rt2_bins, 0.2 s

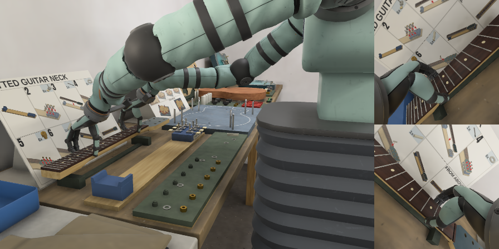R 604 -144 58, 0 0 -100, 100 -1 0, 40, tips 13 13 104, 17 65 106, 3 65 105. L 605 103 56, 0 0 -100, -100 0 0, 47, tips 13 -10 105, 17 -69 105, 4 -70 105. Base. Camera 77 774 329, 32 -92 -24, -94 -33 0

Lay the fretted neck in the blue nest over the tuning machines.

0 128 128 129 128 128 128 177 128 128 128 128 128 128 128 128 128 128 128 129 128 128 128 154 128 128 128 128 128 128 128 128 128 128 128 128
